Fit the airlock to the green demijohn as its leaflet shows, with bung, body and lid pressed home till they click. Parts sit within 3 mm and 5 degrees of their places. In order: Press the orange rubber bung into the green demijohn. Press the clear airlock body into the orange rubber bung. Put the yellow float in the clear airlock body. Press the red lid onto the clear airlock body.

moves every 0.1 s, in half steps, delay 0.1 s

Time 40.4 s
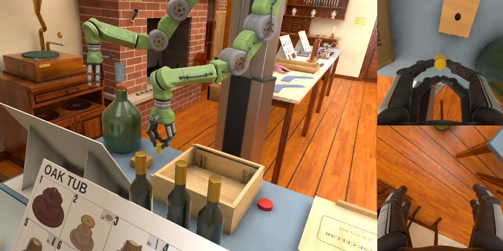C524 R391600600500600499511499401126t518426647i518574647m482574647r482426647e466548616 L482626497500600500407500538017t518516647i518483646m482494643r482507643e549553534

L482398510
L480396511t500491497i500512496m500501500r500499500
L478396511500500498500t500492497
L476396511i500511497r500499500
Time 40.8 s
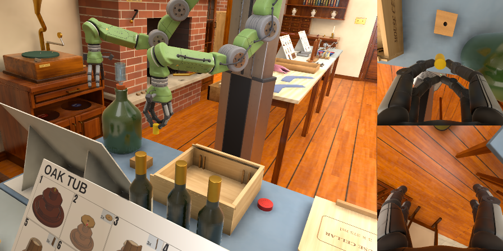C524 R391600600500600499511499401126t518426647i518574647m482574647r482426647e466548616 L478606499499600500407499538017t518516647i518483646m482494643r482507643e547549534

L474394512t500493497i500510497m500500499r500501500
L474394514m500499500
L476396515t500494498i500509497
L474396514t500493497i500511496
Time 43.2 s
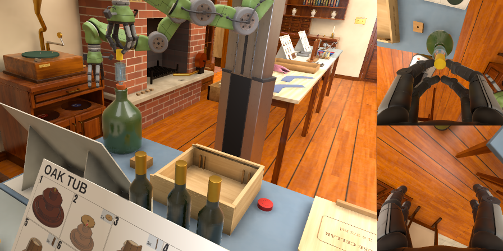C524 R391600600500600499511499401126t518426647i518574647m482574647r482426647e466550616 L442545517500600500407500538017t518516646i518483647m482493643r482509643e513510534

L506526499m500502499
L506522501
L504518501
L502508500
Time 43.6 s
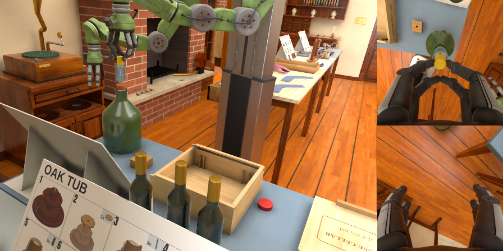C524 R391600600500600499511499401126t518426647i518574647m482574647r482426647e466550616 L443552517500600500407500538017t518516646i518483647m482494643r482508643e514515534

L504502499
hold
hold
hold
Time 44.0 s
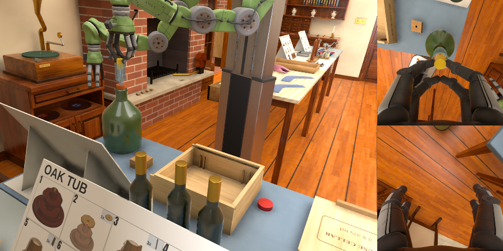C524 R391600600500600499511499401126t518426647i518574647m482574647r482426647e466550616 L443553517500600500407500538017t518516646i518483647m482494643r482508643e514516534

L504498501
Lt500494498i500509497m500501500r500499500
Lt500498499i500503499
Lt500501500i500499500m500499500r500501500
Lt500501500i500499500m500499500r500501500
Lt500502500i500498500m500498500r500502500
Lt500502500i500498500m500497500r500503500
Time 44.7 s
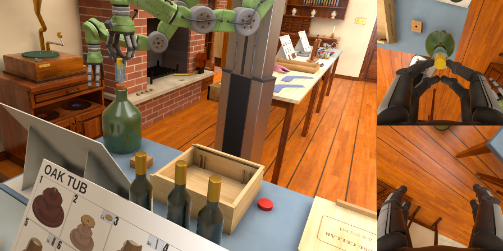C524 R391600600500600499511499401126t518426647i518574647m482574647r482426647e466550616 L443553517500600500407500538021t518518647i518481647m482493643r482509643e514516534

Lt500506500i500495500m500491501r500508501
Lt500510500i500490500m500483502r500516502
Lt500514500i500486500m500478503r500521503
Li500489500m500482502r500517502
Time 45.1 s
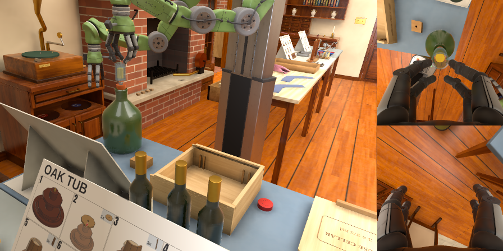C524 R391600600500600499511499401126t518426647i518574647m482574647r482426647e466550616 L443553517500600500407500538035t518526647i518474647m482481645r482519645e514516534

Lr500511501
hold
hold
hold
Lm500499501
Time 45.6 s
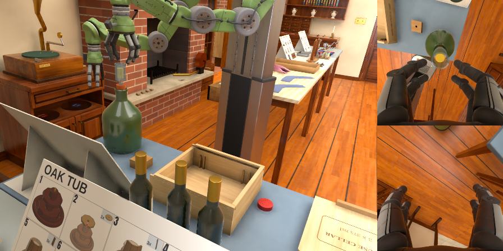C524 R391600600500600499511499401126t518426647i518574647m482574647r482426647e466550616 L443553517500600500407500538052t518534647i518466647m482466647r482533646e514516534

hold
Lm500499500
hold
L506498499
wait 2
L504498501
Re496512497 L508492499500498500500
L515482494500496500500
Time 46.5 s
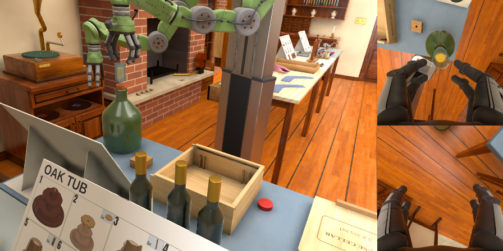C524 R391600600500600499511499401126t518426647i518574647m482574647r482426647e466550616 L443553517500600500407500538052t518534647i518466647m482466646r482533646e514516534

L529476484500490500500
L544472474500484500500
L566478461500478500500
L584480449500472500500
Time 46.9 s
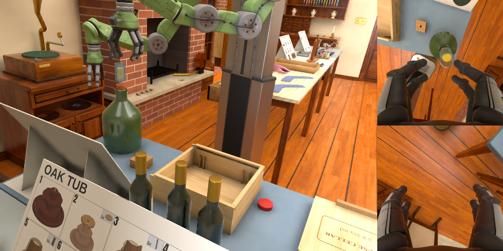C524 R391600600500600499511499401126t518426647i518574647m482574647r482426647e466552616 L448549514500600500405500531052t518534647i518466647m482466646r482533646e518514533

L593490443500468498500
L593502441500468498500
L589516440500468498500
L587530440500466498500
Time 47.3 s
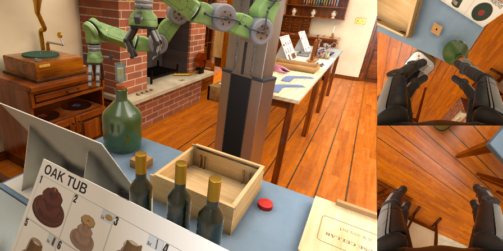C524 R391600600500600499511499401126t518426647i518574647m482574647r482426647e466552616 L466547502499600500400499509052t518534647i518466647m482466646r482533646e533513531

L584544439501466496500
L582554439501468496500
L580558439500468498500
L577562440500466500500
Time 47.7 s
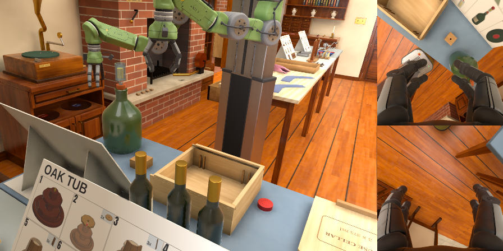C524 R391600600500600499511499401126t518426647i518574647m482574647r482426647e466551616 L483555489500600500401500485052t518534647i518466647m482466646r482533646e545521528

L575562442500466500500
L575562442500468498500
L577560444498468498500
L578558447498468500500
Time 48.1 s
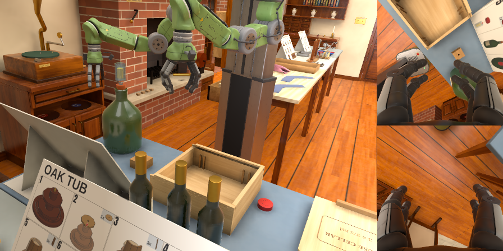C524 R391600600500600499511499401126t518426647i518574647m482574647r482426647e466551616 L499568476500600501408500461052t518534647i518466647m482466646r482533646e553533526

L578554447498468500500
L581552445500468498500
L581550443500468498500
L581548443498468500500
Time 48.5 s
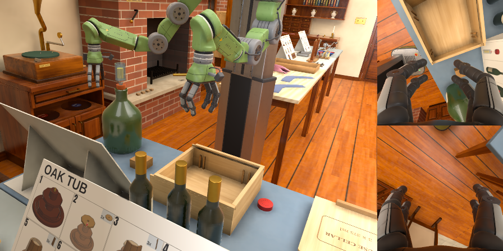C524 R391600600500600499511499401126t518426647i518574647m482574647r482426647e466551616 L516581464500600501420500440052t518534647i518466647m482466646r482533646e560542524

L581548445498466500500
L583548445498466500500
L583544445498472500500
L583542445498478500500
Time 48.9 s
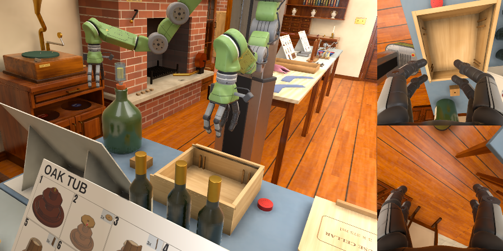C524 R391600600500600499511499401126t518426647i518574647m482574647r482426647e466551616 L534592452500600501438500422052t518534647i518466647m482466646r482533646e565548520

L585540444498484500500
L587542442
L585540442
L585540444
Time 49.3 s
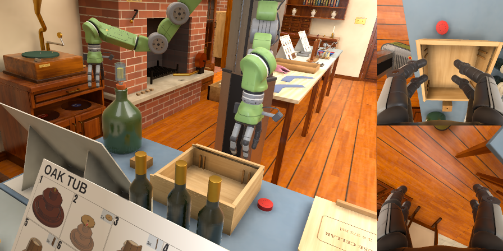C524 R391600600500600499511499401126t518426647i518574647m482574647r482426647e466551616 L552601439499600501448500415052t518534647i518466647m482466646r482533646e570549513

L580544447
L571554454
L549568469
L518582490
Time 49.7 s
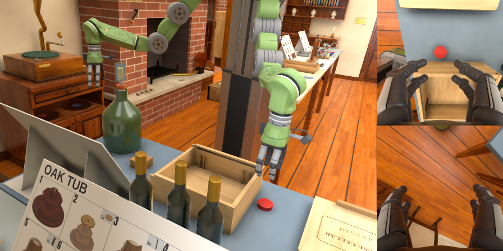C524 R392600599500600499511499401126t518426647i518574647m482574647r482426647e466551616 L569612427499600501448501415052t518534647i518466647m482466646r482533646e575548504

L495582503
L489570506
L491552507
L493534507498500500500
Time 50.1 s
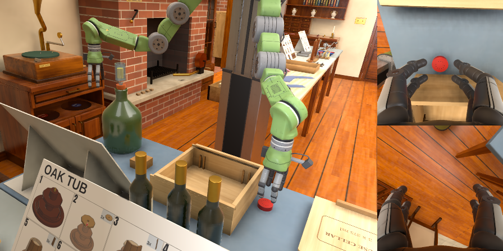C524 R392600599500600499511499401126t518426647i518574647m482574647r482426647e466551616 L570629426500600501448501415052t518534647i518466647m482466646r482533646e576549501

L495516505
L499506504
L500500502
hold
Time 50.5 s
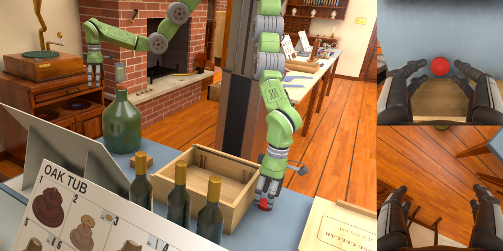C524 R392600599500600499511499401126t518426647i518574647m482574647r482426647e466551616 L569634427500600500448500415052t518534647i518466647m482466646r482533646e575550501

hold
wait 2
L497498504
hold
hold
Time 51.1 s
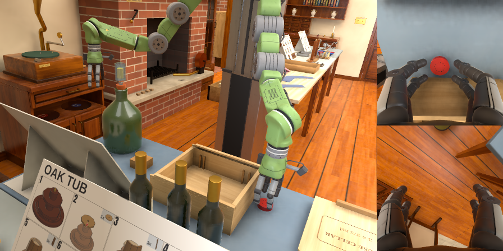C524 R392600599500600499511499401126t518426647i518574647m482574647r482426647e466551616 L569634427500600500448500415052t518534647i518466647m482466646r482533646e575550501

hold
L502502502
L502506502
L502508502
L502508502
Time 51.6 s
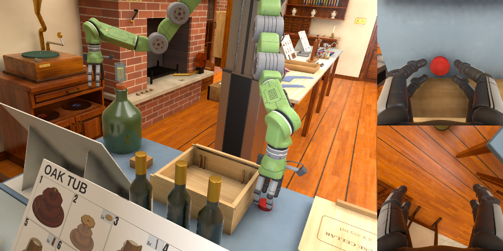C524 R392600599500600499511499401126t518426647i518574647m482574647r482426647e466551616 L569635427500600500448500415052t518534647i518466647m482466646r482533646e575550501

L502510502
L502508502
L502508502
L502508502
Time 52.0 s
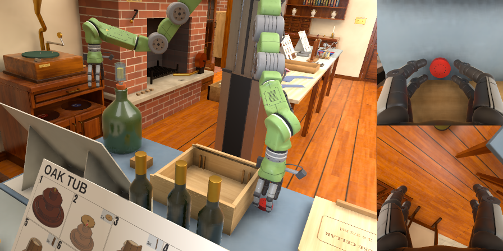C524 R392600599500600499511499401126t518426647i518574647m482574647r482426647e466551616 L569637427500600500448500415052t518534647i518466647m482466646r482533646e575549500

L502510502
L499510504
L500506502
hold
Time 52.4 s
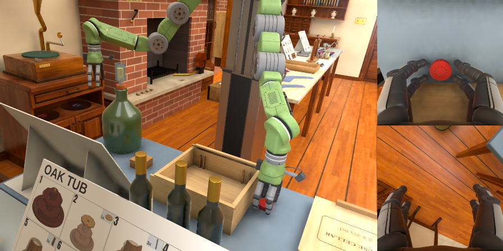C524 R392600599500600499511499401126t518426647i518574647m482574647r482426647e466551616 L569639427500600500448500415052t518534647i518466647m482466646r482533646e575549499

hold
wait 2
Lt500497500i500503500m500503500r500497500
Lt500491500i500509500m500508500r500492500
Lt500488500i500513500m500512500r500488500
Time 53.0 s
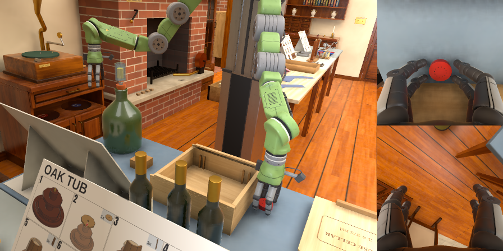C524 R392600599500600499511499401126t518426647i518574647m482574647r482426647e466551616 L569640427500600500448500415050t518533647i518467647m482467646r482532646e575549499

Lt500488500i500513500m500512500r500488500
Li500511500m500512500r500489500
Lt500499500i500503499m500501500r500499500
Lt500489495i500518493m500516494r500485494
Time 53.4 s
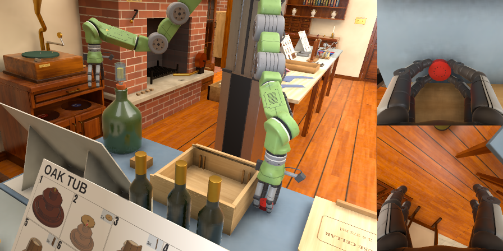C524 R392600600500600499511499401126t518426647i518574647m482574647r482426647e466551616 L569639427500600500448500415030t519522647i518476648m482476648r482523647e575549499

Lt500478490i500531485m500530486r500470486
L502496502t500471486i500539479m500538480r500461479
L502484502
L500468502t499474487
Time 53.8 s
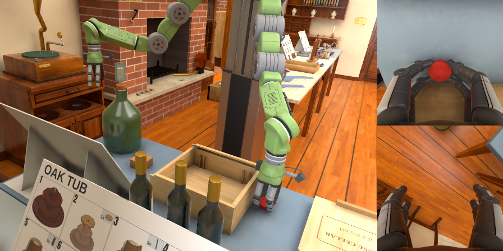C524 R391600599500600499511499401126t518426647i518574647m482574647r482426647e466551616 L569639427500600500448500415025t519520646i518479646m482479645r482520646e575549499

L500448500t499475488r500464481
L502432502
L502414502
L497402506
